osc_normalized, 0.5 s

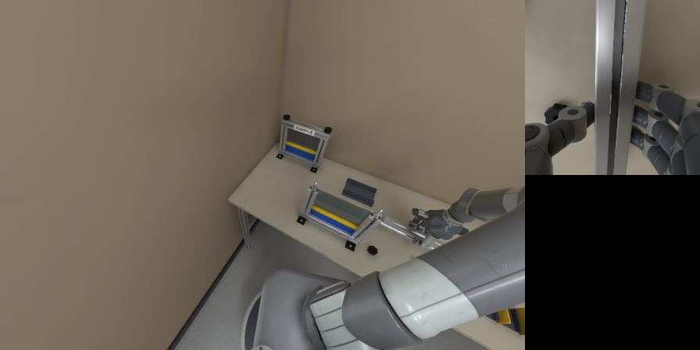R 434 -435 77, 4 -2 -100, 92 -40 5, 33, tips 0 -28 175, 30 28 178, 0 28 177, -30 28 178. Base. Camera 17 171 821, 64 12 -76, 19 -98 0

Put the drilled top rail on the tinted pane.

[-0.002, 0.002, 0.083, 0.000, 0.000, 0.000, 0.76, 0.000, 0.000, 0.000, 0.000, 0.000, 0.000, 0.000, 0.000, 0.000, 0.000, 0.000, 0.000, 0.000, 0.000, 0.000]
